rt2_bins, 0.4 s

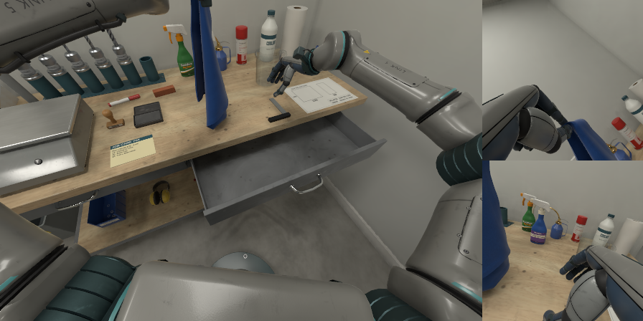R 683 -52 299, 1 46 -89, 95 26 15, 60, tips 15 10 122, 21 85 123, 4 85 123, -13 85 119, -28 86 105. L 659 176 536, 78 5 -63, -63 3 -78, 0, tips 17 -47 121, 16 -61 122, 7 -33 71, -8 -29 64, -17 -31 56. Camera 123 8 609, 58 6 -81, 10 -100 0

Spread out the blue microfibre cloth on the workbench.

0 124 130 125 138 137 120 89 128 128 128 128 128 128 128 128 128 128 128 128 128 128 128 128 128 147 153 155 137 255 128 128 128 128 128 128 128 128 128 128 128 128 128 128 128
